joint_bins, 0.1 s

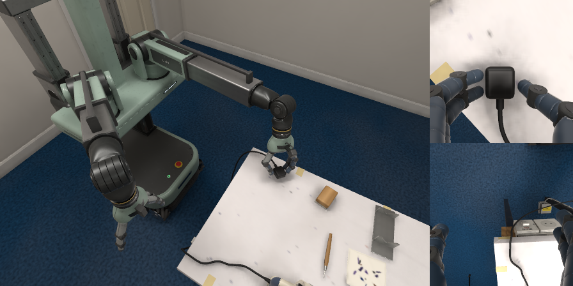R joints 30 108 164 0 -108 -120, 529 -451 874, 0 0 -100, 0 100 0, 126, tips 0 -75 146, 12 74 147, -12 74 147. L joints -13 96 274 10 -80 59, 781 -38 782, 24 -22 -95, -69 -72 0, 41, tips 0 29 145, 12 -29 146, -12 -29 146. Torso joints 429. Camera 827 -564 1524, -32 54 -78, 86 51 0

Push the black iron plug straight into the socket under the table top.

128 128 128 128 128 128 255 128 128 128 128 128 128 128 128 128 128 128 128 128 128 128 97 128 127 128 128 128 128 128 128 128 128
